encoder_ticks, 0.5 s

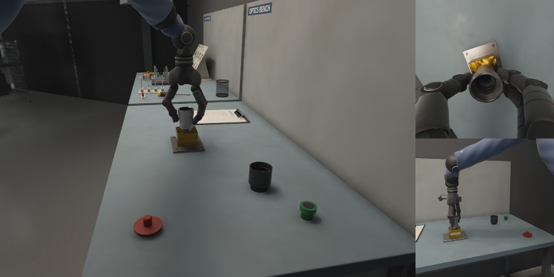R joints -18 145 -3 98 -51 45 -149, 682 -626 956, 1 0 -100, 5 -100 0, 48, tips 0 -36 176, 15 35 178, -15 35 178. Torso joints 420. Base. Camera -209 -893 1244, 91 19 -37, 21 -98 1
1848,3692,2017,3168,1472,2565,352,48,0,-36,176,15,35,178,-15,35,178,420,0,0,2048

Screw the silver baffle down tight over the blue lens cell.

1845,3670,2046,3162,1428,2553,375,39,0,-31,176,15,30,178,-15,31,178,420,0,0,2048
